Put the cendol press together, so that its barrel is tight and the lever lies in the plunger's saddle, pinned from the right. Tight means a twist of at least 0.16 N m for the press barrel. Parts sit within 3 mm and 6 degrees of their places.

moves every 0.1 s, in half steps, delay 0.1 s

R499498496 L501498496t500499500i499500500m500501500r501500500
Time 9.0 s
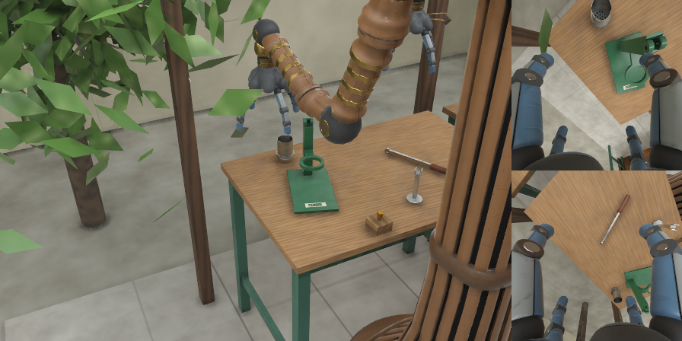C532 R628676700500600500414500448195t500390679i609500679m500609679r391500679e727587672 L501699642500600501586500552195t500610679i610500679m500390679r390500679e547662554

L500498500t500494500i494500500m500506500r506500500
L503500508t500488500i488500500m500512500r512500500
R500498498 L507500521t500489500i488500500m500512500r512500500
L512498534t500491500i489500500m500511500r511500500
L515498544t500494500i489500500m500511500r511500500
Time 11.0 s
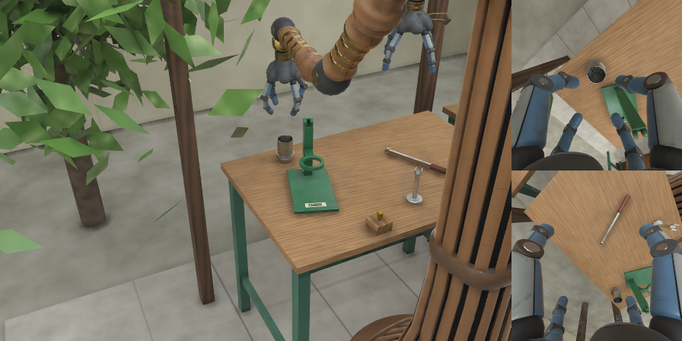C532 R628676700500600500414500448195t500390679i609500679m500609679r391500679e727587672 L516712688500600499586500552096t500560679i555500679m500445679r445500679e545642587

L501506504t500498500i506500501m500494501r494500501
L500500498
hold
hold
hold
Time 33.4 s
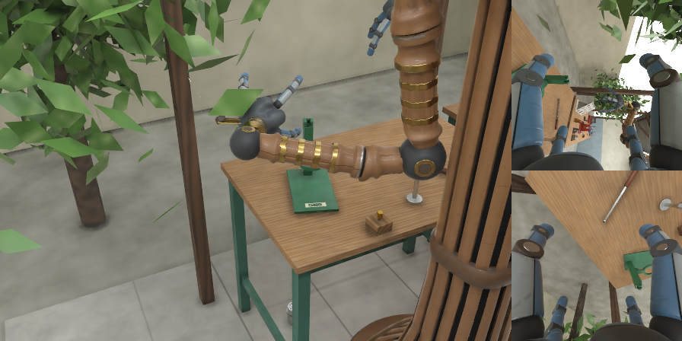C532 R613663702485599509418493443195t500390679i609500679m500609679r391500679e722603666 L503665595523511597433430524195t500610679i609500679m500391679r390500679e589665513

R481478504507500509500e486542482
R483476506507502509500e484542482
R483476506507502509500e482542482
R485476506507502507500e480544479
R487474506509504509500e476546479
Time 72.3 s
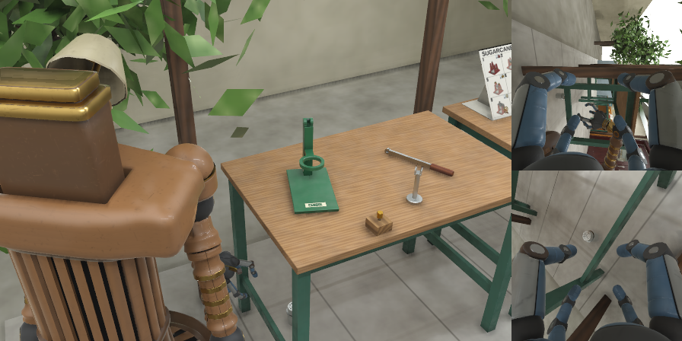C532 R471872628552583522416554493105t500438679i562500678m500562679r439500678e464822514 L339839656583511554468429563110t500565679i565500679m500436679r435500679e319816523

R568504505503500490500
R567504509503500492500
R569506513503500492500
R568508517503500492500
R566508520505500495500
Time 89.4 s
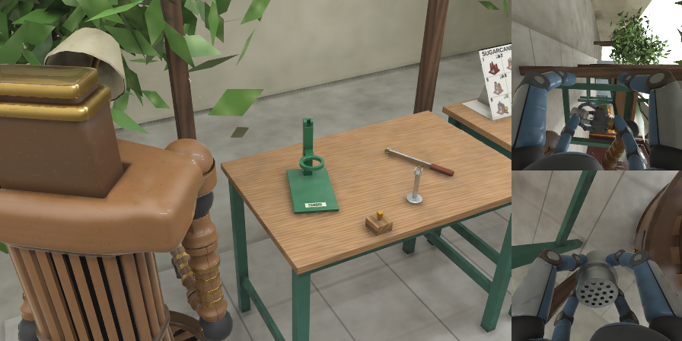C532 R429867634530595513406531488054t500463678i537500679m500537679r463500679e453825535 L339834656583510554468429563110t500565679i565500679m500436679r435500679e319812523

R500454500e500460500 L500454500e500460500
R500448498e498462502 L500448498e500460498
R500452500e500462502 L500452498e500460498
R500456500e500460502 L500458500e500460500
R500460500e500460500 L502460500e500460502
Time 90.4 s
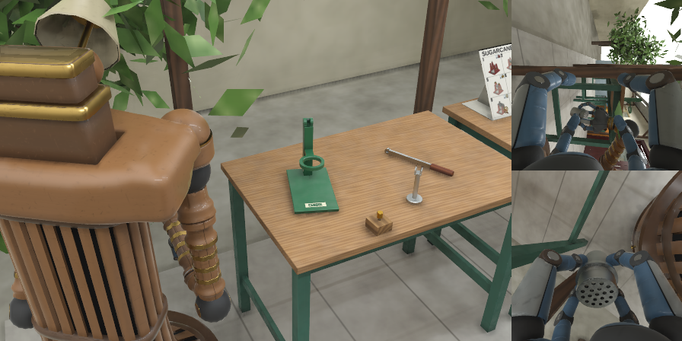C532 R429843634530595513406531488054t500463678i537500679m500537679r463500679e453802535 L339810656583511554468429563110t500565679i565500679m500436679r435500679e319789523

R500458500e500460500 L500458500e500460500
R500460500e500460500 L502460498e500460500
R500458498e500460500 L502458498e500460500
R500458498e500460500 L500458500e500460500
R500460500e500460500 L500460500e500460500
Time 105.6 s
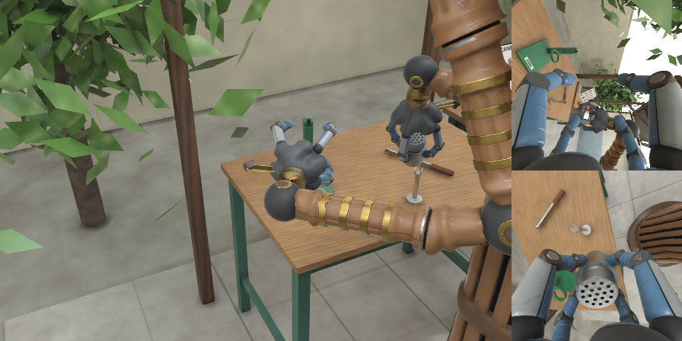C532 R604695578513595530439531427054t500463678i537500679m500537679r463500678e689653523 L523663532523511597433429524110t500565679i565500679m500436679r435500679e599640422

B536470500
B541465500
Rt501507497i488499496m501490497r508500497 B541465500
B538468500
B531474500
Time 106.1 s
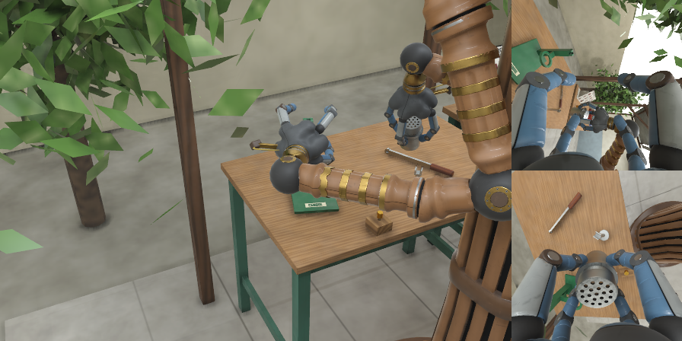C532 R608696604513595529439531427054t500463679i537500679m500537679r463500679e693653547 L527663559524511597433429524110t500565679i565500679m500436679r435500679e603640447

Rt501507497i490499496m501489496 B520483500
B508493500
hold
hold
hold
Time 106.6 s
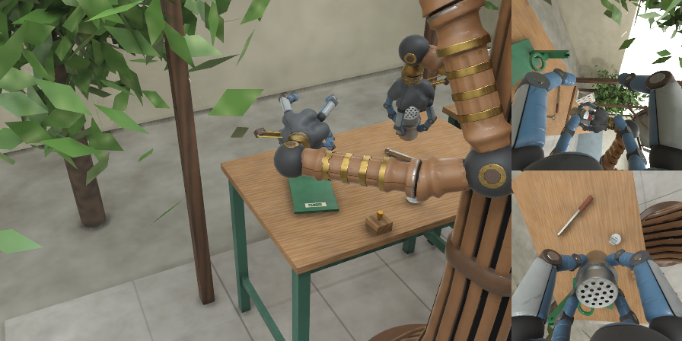C532 R610695616513595529439531427054t500463678i537500679m500537679r463500679e696653560 L529663571523511597433429524110t500565679i565500679m500436679r435500679e606640459

hold
hold
hold
hold
hold
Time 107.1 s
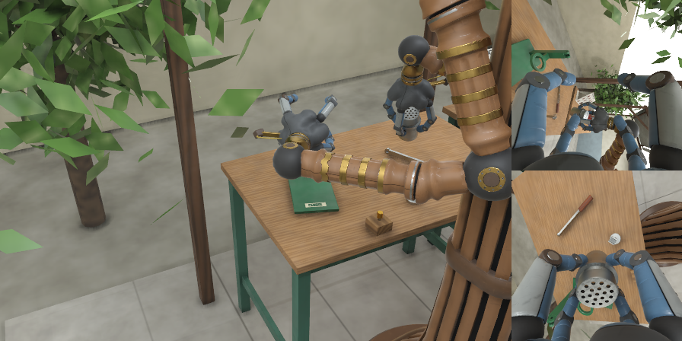C532 R610696616513595530439531427054t500463678i537500679m500537679r463500679e695653560 L529664571524511597433429524110t500565679i565500679m500436679r435500679e605640459

hold
R500496498498500502500 L502500498t500495500i495500500m500505500r505500500
R500496502495500505500 L503500504500502500500
R499492506493502509500 L509502511500506500500t500495500i495500500r505500500
R499490508488502513500 L512504516500508500500t500496500i496500500m500504500r505500500
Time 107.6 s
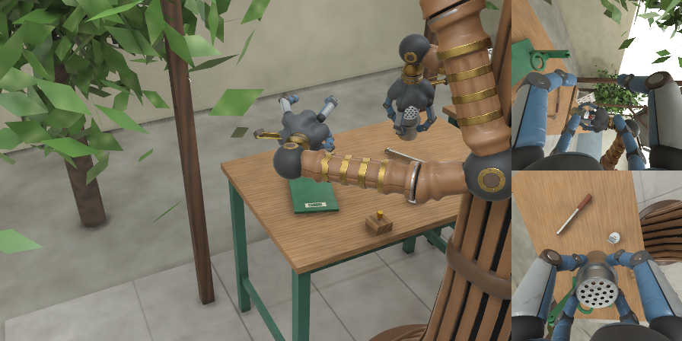C532 R609695616511595528439529426054t500463678i537500679m500537679r463500679e695653560 L529664571524510596433429524103t500562679i562500679m500438679r438500679e605641459

R497488510484502518500 L512506516502510500500t500495499i493500499m500506499r506500499
R497486510481502520500 L512506516502512498500t500498500i498500500m500502500r502500500
R497486510481502520500i489500496 L514506518500512498500t500495499i493500499m500506499r506500499
R497486510481502520500 L514506520500510500500t500501500i501500500m500499500r499500500
R497488510481502520500 L512506518502510500500t500501500
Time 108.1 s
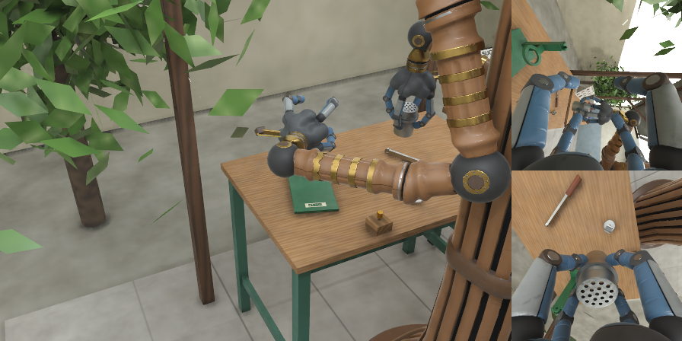C532 R607692618496599513434507425054t500463678i537500679m500537679r463500679e696653558 L532665575534509594435430530093t500556679i556500679m500444678r444500678e599643462

R497486512481502520500 L514506518502512500500m500498501
R497486512481504520500 L514506518500512500500
R495486509481504520500 L514506518500510498500
R495488509481502520500 L514506518500510498500
R497488510481502520500 L514506518502512500500
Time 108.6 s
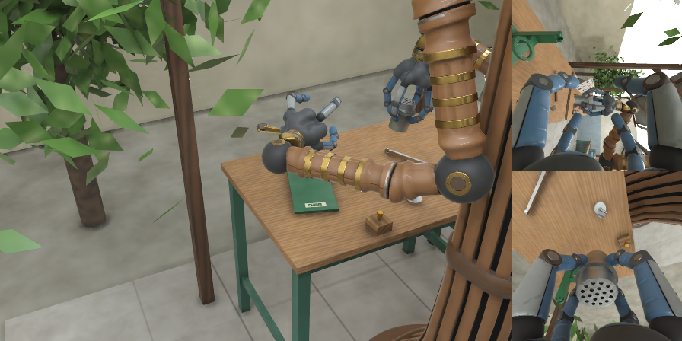C532 R605689620477597495433481428054t500463678i537500679m500537679r463500679e694653557 L536668581543508590438430536095t500557679i557500679m500443679r443500678e594646465

R497486510481502520500 L514506518502512500500
R495486509481502520500 L514506518500512500500
R495488507481502520500 L514504518500510500500
R497488508481504520500 L514504518500510500500
R495488507483504520500 L514506518502512500500
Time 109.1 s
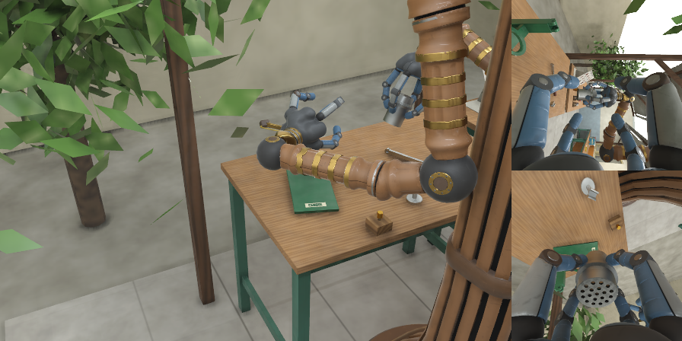C532 R603686623459589479438456435054t500463678i537500679m500537679r463500679e691654558 L540669586553506585442430542094t500557679i557500679m500443679r443500678e588649470

R493490507483502520500 L514506518502512498500
R489492505481502520500 L514506518500510498500
R488492502481502520500i489501496r509499497 L512506518500510500500
R484494500481502520500 L512506518500512500500
R482494500481502520500 L514504518502512500500
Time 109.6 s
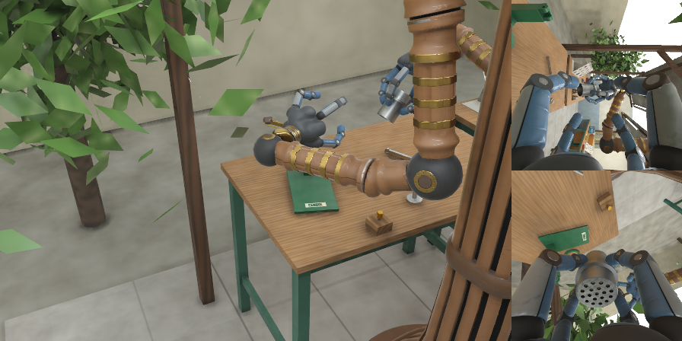C532 R599683624442574466447434446054t500463679i537500679m500537679r463500679e688654560 L544671592562505579446430547094t500557679i557500679m500443679r443500678e583651476

R482496500481504520500 L514506518502512500500
R482496498481504520500 L514506518500510500500
R482496496481502520500 L514506518500510500500
R482496496483502520500 L514506518502512500500
R480496496483504520500 L514506518500512498500
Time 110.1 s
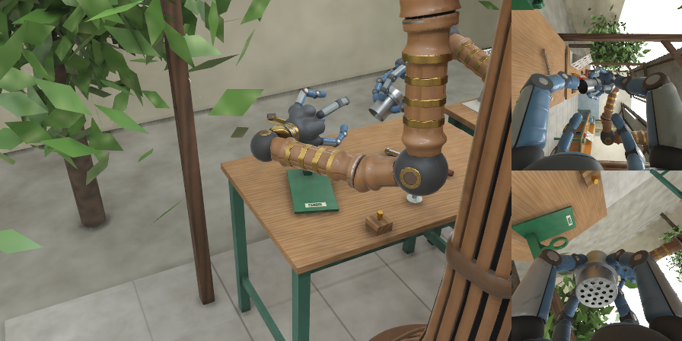C532 R593681624429554455461417461054t500463679i537500679m500537679r463500679e686655561 L547673597570504572451430551094t500557679i557500679m500443679r443500678e578653483

R480496497482502518500 L514506518500510498500
R480496497481502520500 L514506518502510500500
R480498496481504520500 L514504520502512500500
R482498496481504520500 L514506520500512500500
R482496496481502520500 L514506518500510500500
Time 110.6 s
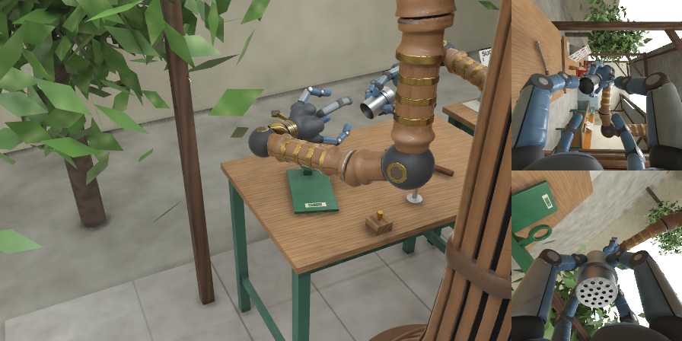C532 R586680623420531450477405478054t500463679i537500679m500536679r463500679e684655563 L551675602577502563456430556094t500557679i557500679m500443679r443500678e574654491

R482496496481502520500 L514506518502510500500
R480496496484504518500 L514504518502512500500
R482498498484504516500 L512504516500510500500
R486498498486502514500 L510504513500508500500
R490498497491502511500 L509504507500506500500
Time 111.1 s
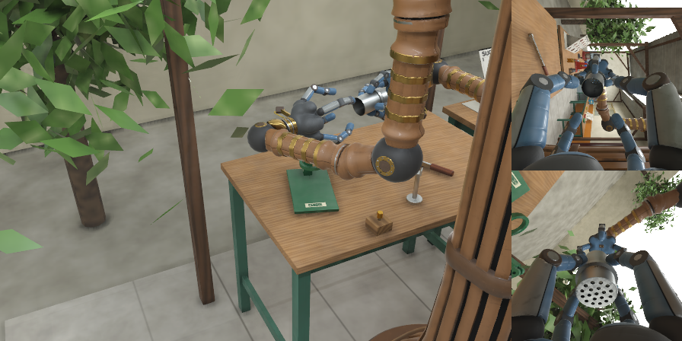C532 R580679623415507448494400495054t500463679i537500679m500536679r463499679e681655565 L555677608583500555461429559094t500557679i557500679m500443679r443500678e570655499

R494496497495502507500 L505500505500504500500
hold
R502498496500500500500
hold
hold
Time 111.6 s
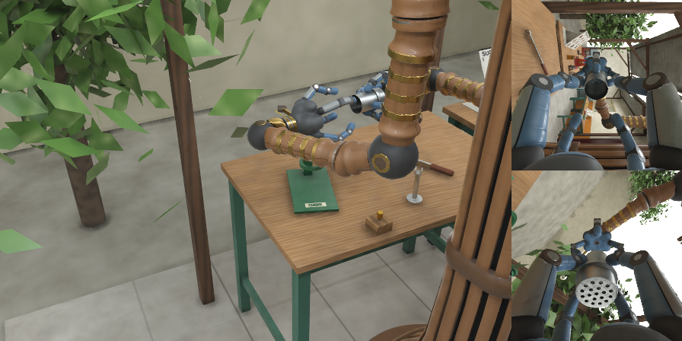C532 R579678623414500449500400500054t500463679i537500679m500536679r463500679e681655566 L556678609585500552463429560094t500557679i557500679m500443679r443500678e569655502

hold
hold
L502500498
hold
hold
Rt501507497m500490496r509499496
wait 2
L504498501t500496500i496500500m500505500r504500500
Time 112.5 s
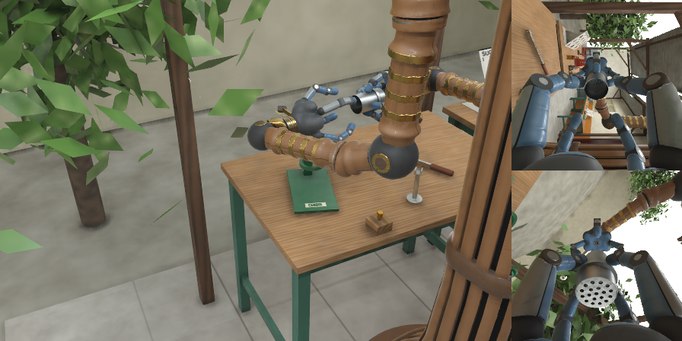C532 R579678623414500449500400500054t500462679i537500679m500536679r463499678e681655566 L556678609585500552463429560094t500557679i557500679m500443679r443500678e569655502

L510498503
L519500508t500496500i496500500m500505500
L527500513t500496500i496500500m500504500r504500501
L532498518
L534498520m500503500r502500500
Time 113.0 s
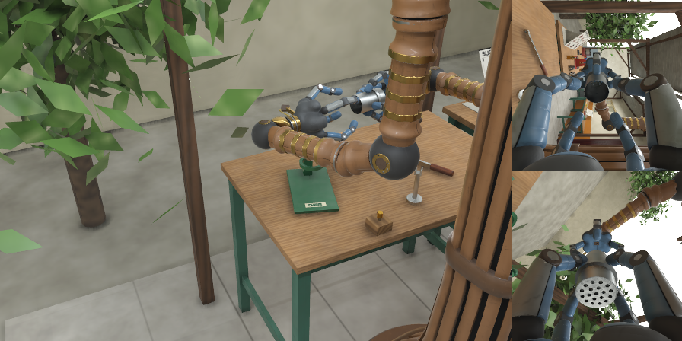C532 R579678623414500449500400500054t500462679i537500679m500536679r463499678e681655566 L559678611585500552463429560084t500552679i552500679m500448679r447500678e570655501

L536500521t500493498i490500497m500511497r510500497
L536500519t500499500i498500500m500503499r503500499
R502498498 L534498518i501500501m500498501r500500501
L529500514m500494502
L521500509
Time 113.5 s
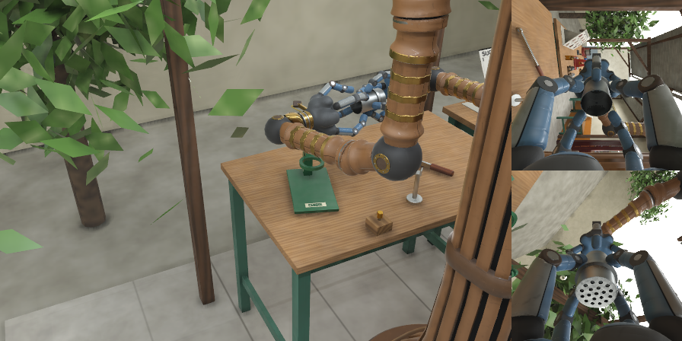C532 R579678623414500449500400500054t500462679i537500679m500536679r463499678e681655566 L569678617585500552463429561074t500548678i547500678m500454678r453500678e571655500

L512500503r499500500
L506498501
L502498498
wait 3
Ri489500496m500491497r509501497 Lt500498501i497500500m500504500r503500500
Lt500496501i495500500m500506500r505500500
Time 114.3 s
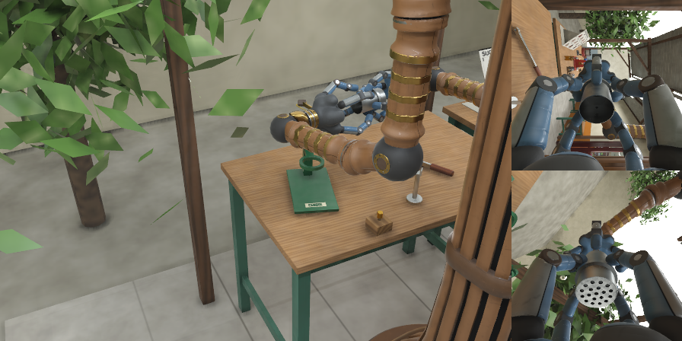C532 R579678623414500449500400500054t500462679i537500679m500536679r463499678e681655566 L572678619585500552463429560079t500549678i550500679m500450679r450500679e571655500

Lt500495500i495500500r505500500
Lt500494500i495500500m500506500r505500500
Lt500494500i495500500m500506500r505500500
Lt500495500i495500500m500506500r505500500
Lt500494500i495500500m500506500r505500500
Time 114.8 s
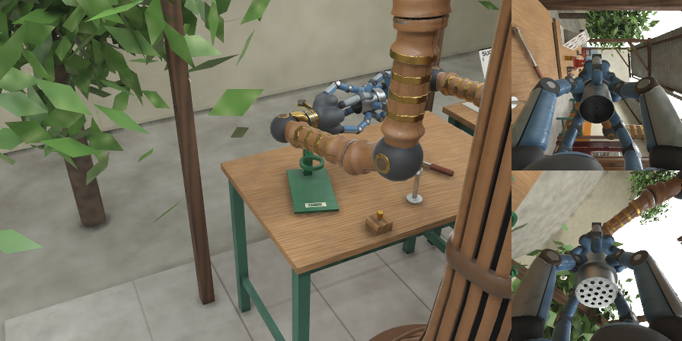C532 R579678623414500449500400500054t500462678i537499679m500536679r463499678e681655566 L572678619585500552463429560064t500542679i543500679m500458679r457500679e571655500

Lt500494500i495500500m500506500r505500500
Lt500494500i495500500m500501500r505500500
Lt500500499i494500500r505500500
Lt500496498i497500499m500506498r503500499
Lt500493497i493500497m500512496r507500497
Lt500490496i489500495m500515494r511500495
Lt500491497m500514495
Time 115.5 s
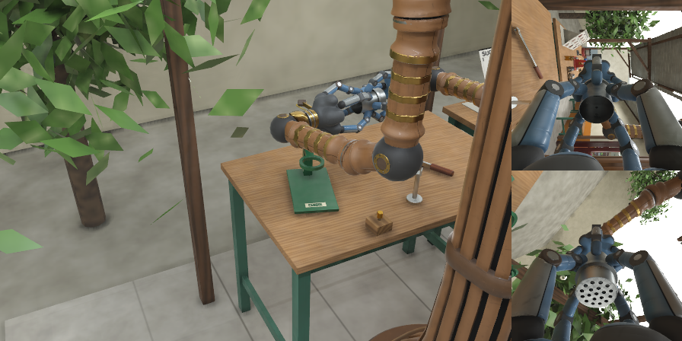C532 R579678623414500449500400500054t500462678i537499679m500536679r463499678e681655566 L572678619585500552463429560054t500536679i537500679m500463679r463500679e571655500

hold
Lm500513495
hold
Rt500506498i492500497m500493498r507500497
Rt500502499i497500499m500498499r502500499
Rt500499500i501500500m500501500r499500500
Rt500499500i501500500m500501500r499500500
Rt500498500i502500500m500502500r498500500
R500500498t500498500i502500500m500503500r498500500
Rt500494500i507500500m500507500r494500500
Rt500489500i512501500m500512500r489500500
Rt500485500i516501500m500516500r484501500
Rt500483500i518501500m500518500r482501500
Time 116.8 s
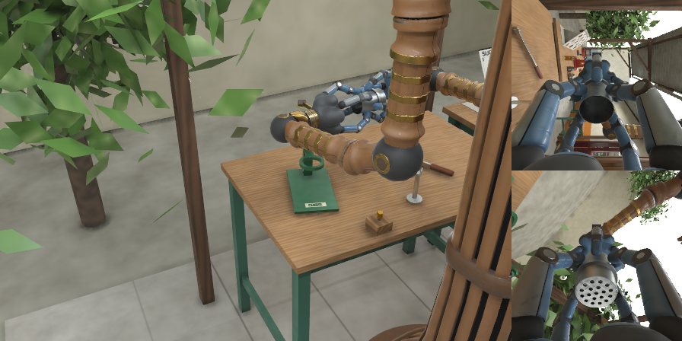C532 R579678623414500449500400500070t500454679i544499679m500544679r456499679e680655566 L572678619585500552463429561054t500536679i537500679m500463679r463500679e571655500

Rt500486500i516500500m500516500r484501500
Rr490500500
hold
hold
hold
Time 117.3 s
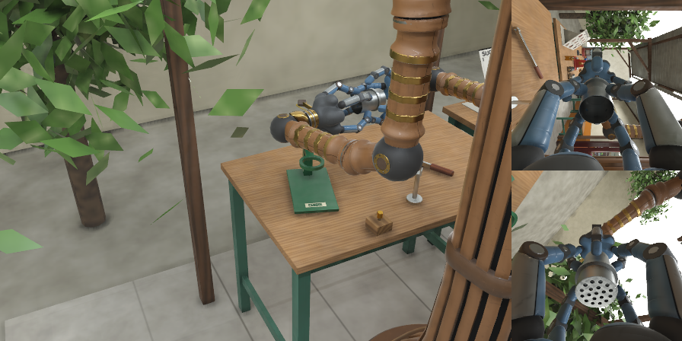C532 R579678623414500449500400500109t500436679i565500679m500564679r436500679e680655566 L572678619585501552463429561054t500536679i537500679m500463679r463500679e571655500

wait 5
R502498498
R506498501
R514498504
R525498511
R534498518
R541500523
